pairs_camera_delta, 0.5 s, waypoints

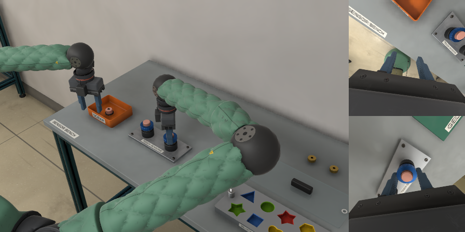R -16 72 1528, 6 80 60, 1 60 -80, 48. L -296 -31 1525, 6 80 60, 95 15 -29, 52. Camera 1042, -6 -80 -60

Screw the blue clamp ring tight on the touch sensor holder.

R: position x=+0 y=+0 z=+0 rotation rx=+3.7 ry=+50.5 rz=+38.4 grip=-13 | L: position x=+0 y=+0 z=+0 rotation rx=+0.1 ry=-0.2 rz=-0.7
